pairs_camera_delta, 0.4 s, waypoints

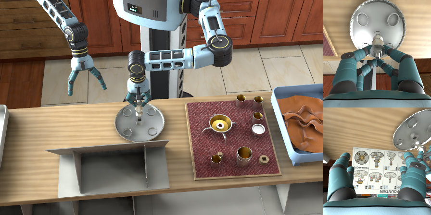R -290 -76 1751, 11 91 40, 97 -19 15, 112, tips 19 -66 131, 19 66 131, -19 66 131, -19 -66 131. L -91 -28 1814, 0 62 78, -100 3 -3, 12, tips 19 15 130, 19 -13 130, -19 -5 130, -19 5 130. Base. Camera 1525, 0 -63 -78

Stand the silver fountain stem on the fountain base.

R: thumb thumb_x=+0 thumb_y=+0 thumb_z=+0 index index_x=+0 index_y=+0 index_z=+0 middle middle_x=+0 middle_y=+0 middle_z=+0 ring ring_x=+0 ring_y=+0 ring_z=+0 | L: position x=-1 y=+6 z=+8 rotation rx=-0.3 ry=-0.2 rz=+0.3 grip=-12 thumb thumb_x=+0 thumb_y=-18 thumb_z=-8 index index_x=+0 index_y=+29 index_z=-17 middle middle_x=+0 middle_y=+27 middle_z=-19 ring ring_x=+0 ring_y=-27 ring_z=-19 | base forward=+0 left=+0 turn_left=+0.0
